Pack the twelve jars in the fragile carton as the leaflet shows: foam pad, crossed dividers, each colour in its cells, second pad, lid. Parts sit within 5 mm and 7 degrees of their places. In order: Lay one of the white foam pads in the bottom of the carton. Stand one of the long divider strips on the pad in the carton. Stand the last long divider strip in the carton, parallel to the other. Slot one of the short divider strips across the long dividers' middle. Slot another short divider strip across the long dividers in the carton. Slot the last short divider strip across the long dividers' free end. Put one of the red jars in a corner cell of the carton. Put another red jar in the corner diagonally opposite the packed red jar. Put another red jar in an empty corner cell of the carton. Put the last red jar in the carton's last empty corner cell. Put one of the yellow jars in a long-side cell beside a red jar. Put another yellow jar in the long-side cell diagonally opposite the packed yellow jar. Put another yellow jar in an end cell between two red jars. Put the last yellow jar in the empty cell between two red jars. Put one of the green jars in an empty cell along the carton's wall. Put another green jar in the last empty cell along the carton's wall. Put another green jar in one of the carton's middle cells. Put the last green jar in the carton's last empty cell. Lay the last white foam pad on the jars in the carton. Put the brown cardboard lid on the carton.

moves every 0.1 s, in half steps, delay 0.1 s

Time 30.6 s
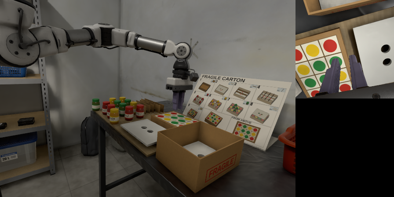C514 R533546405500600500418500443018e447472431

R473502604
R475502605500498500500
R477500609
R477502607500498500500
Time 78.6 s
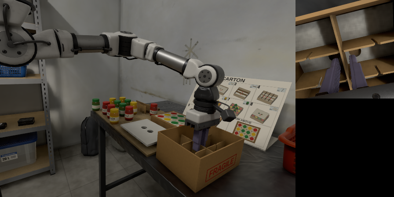C514 R544566358500600500417500445018e475483411

R500464500
R500456500
R500446500
R500430502
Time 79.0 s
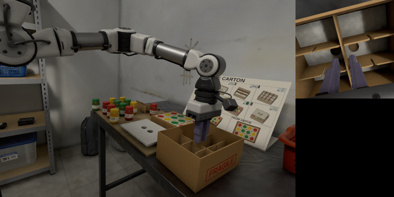C514 R544558358500600500417500445018e474479412

R497420508
R488434531
R478460559
R470484584
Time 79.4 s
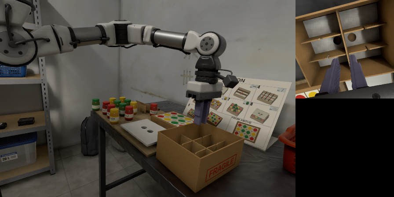C514 R542544362500600500417500445018e471472413

R465498598500498500500
R459504603
R457506605
R457506605
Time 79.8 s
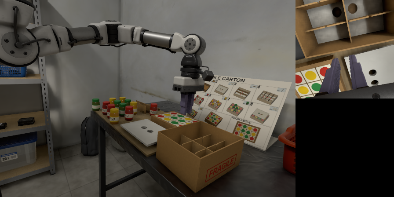C514 R535543381500600500417500444018e459470423

R459506603500498502500
R461504604
R461502606
R461502606500498500500
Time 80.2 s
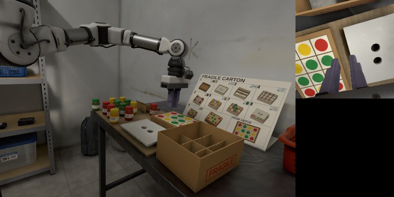C514 R527544402500600500418500443018e445471432

R459502603
R459502603
R457500605502498500500
R459500605
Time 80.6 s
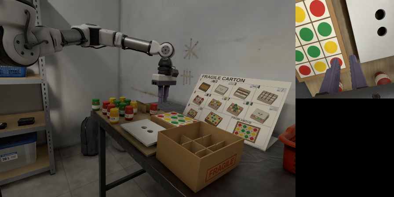C514 R518545423500600499418500443018e431472437

R461500604
R463502604500498500500
R461504606
R459502605
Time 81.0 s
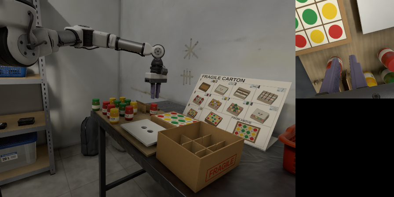C514 R510545444500600500419500442018e422473440

R459502603
R461502604502498500500
R461504604
R463504598
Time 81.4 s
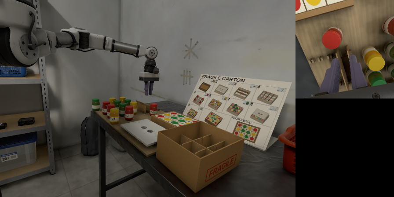C514 R502545465500600500419500441018e416476441

R468506590500498500500
R477512567
R485520543
R492528524
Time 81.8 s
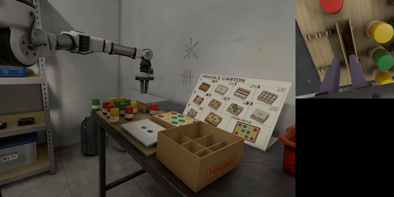C514 R496547481500600499420500440018e415479442

R495532514
R498536506
R498540502
R500542500
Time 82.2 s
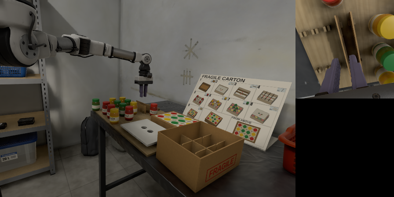C514 R495554484500600500420500440018e415483442

R502542500
R500544498
R500544498
R500536500
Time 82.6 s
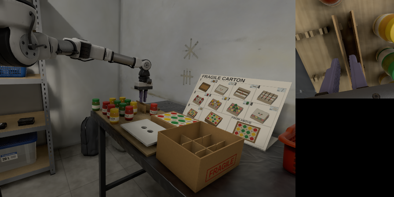C514 R495562484500600500420500440018e416487443

R500526500
R500514500
hold
hold
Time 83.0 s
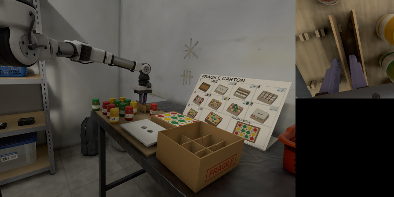C514 R495567484500600500420500440018e416490443

hold
R502500502
hold
hold
hold
R500500500500500500482
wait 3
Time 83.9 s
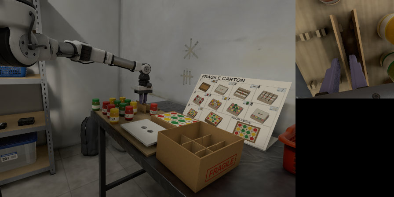C514 R495567484500600500420500440018e417490443

hold
hold
hold
hold
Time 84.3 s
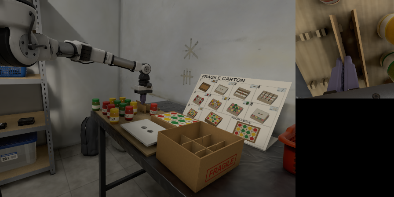C514 R495567484500600500420500440002e417490443

R500492500
R500484500
R500476500
R500472500
R500466500
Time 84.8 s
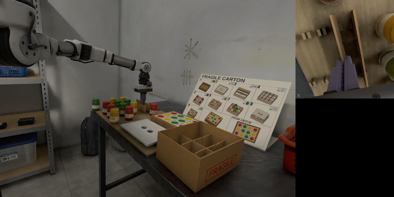C514 R495564484500600500420500440002e416489443

R500460500
R498446500
R500430500
R502418496
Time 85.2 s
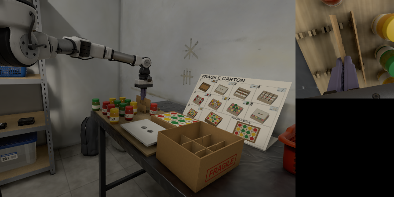C514 R495556484500600500420500440002e416485442

R507418486
R514436465
R524458444
R535480424
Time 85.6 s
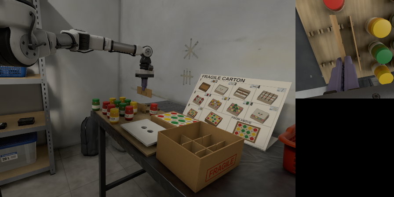C514 R496541481500600500420500440002e415477441

R544494413500502500500
R547500405
R547500405
R547500405498502500500
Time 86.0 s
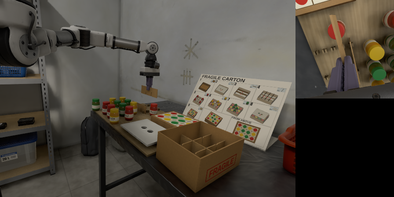C514 R504538464500600501419500441002e417473440

R549500405
R551500405
R551498405
R551498403500502500500
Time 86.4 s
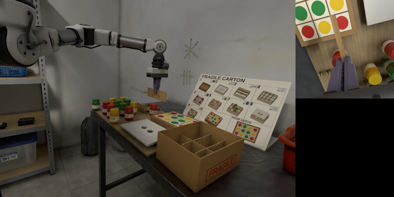C514 R514538445500600500419500442002e424472439

R551500403
R551502403
R551502403
R551502401500502500500
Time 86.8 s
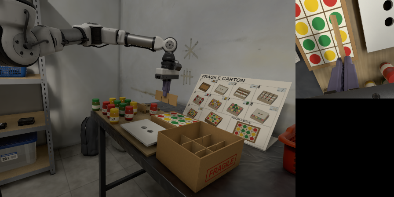C514 R525538426500600500418500442002e435471435

R549500401
R547500401
R547500403498502498500
R547502403
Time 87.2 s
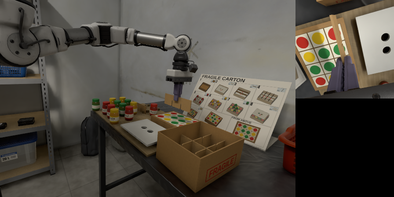C514 R535538406500600500418500443002e448470430

R549502403500502500500
R549500403
R549498405500502500500
R544496407
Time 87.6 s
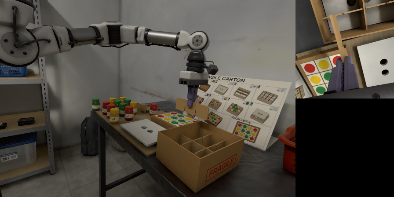C514 R544539387500600500417500444002e462471421

R542498413
R535502428
R526508448
R514510471
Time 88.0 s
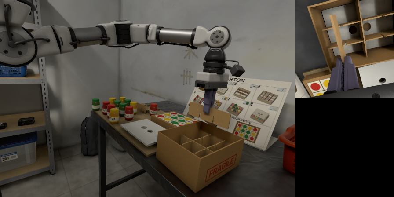C514 R553538369500600500417500445002e473472411

R507514486
R504518496
R502520498500502500500
R500520498
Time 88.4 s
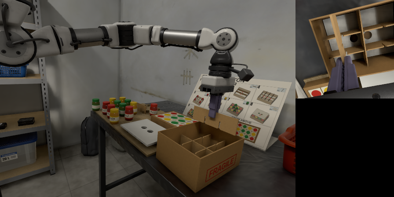C514 R555541365500600500417500445002e476474408

R500518500
R500512500
hold
R500500500
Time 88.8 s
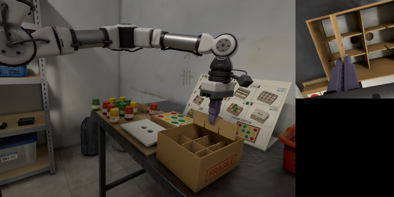C514 R555545365500600500416500445002e476476408

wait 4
R500500502
R500502502500498500500
R500506502
R500508500
R500506500
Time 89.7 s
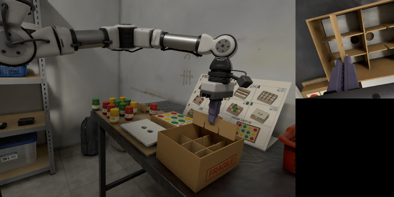C514 R555545366500600500417500444002e476476408

R500504500
R498506500
R500508500
R500510500
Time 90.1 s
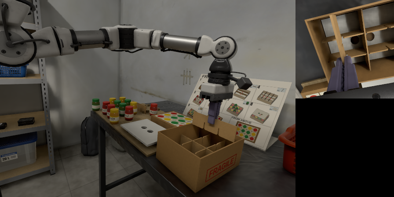C514 R555546366500600500417500444002e476476409

R500512500
R500514500
R500514500
R500514500
